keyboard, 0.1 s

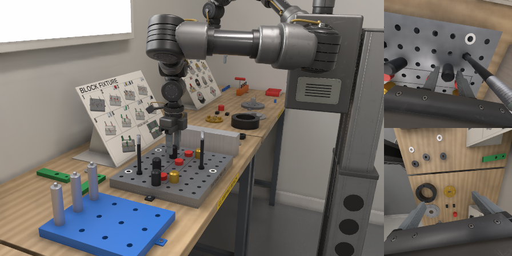R 92 202 1580, 0 100 0, -97 0 24, 110. L -53 449 1121, 0 100 0, 47 0 88, 40. Base. Camera 514, 1 32 95, 100 -3 0

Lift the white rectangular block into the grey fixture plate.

R> a1 f1 s2 e1 x34 L> r4
